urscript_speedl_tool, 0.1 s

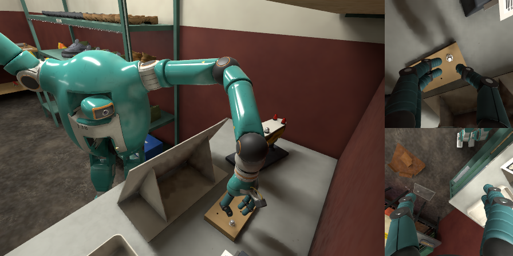R -672 133 438, 0 100 0, 100 0 7, 126, tips 0 -75 146, 12 74 147, -12 74 147. L 152 505 374, 0 100 0, -94 0 -33, 26, tips 0 22 146, 12 -21 146, -12 -21 147. Base. Camera 600, 2 51 86, 100 -4 0

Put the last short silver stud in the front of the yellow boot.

speedl(in_tool([0.000, 0.000, 0.000, 0.00, 0.00, 0.00]), a=5) # right
rq_move(0) # right
set_thumb([0.000, 0.000, 0.000]) # right
set_index([0.000, 0.000, 0.000]) # right
set_middle([0.000, 0.000, 0.000]) # right
speedl(in_tool([0.004, 0.004, 0.047, 0.00, -0.02, -0.05]), a=5) # left
rq_move(202) # left
set_thumb([0.000, 0.000, 0.000]) # left
set_index([0.000, 0.000, 0.000]) # left
set_middle([0.000, 0.000, 0.000]) # left
set_base([0.000, 0.000, 0.00])
